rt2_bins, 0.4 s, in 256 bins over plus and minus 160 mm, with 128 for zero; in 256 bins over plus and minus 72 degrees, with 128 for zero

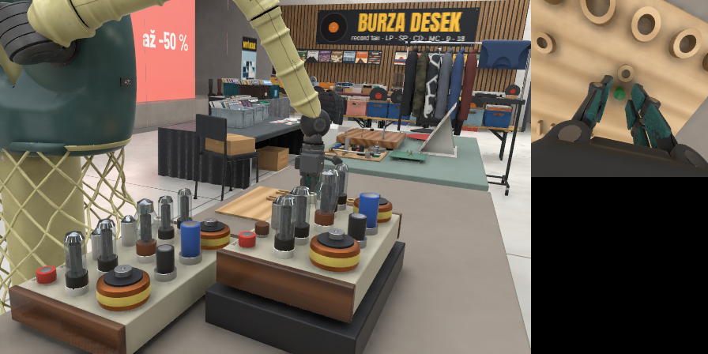R 766 60 36, 0 0 -100, -9 -100 0, 33. Base. Camera 941 -1129 409, -25 94 -25, 96 27 4

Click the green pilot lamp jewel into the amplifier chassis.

0 128 128 128 128 128 128 254 128 128 128
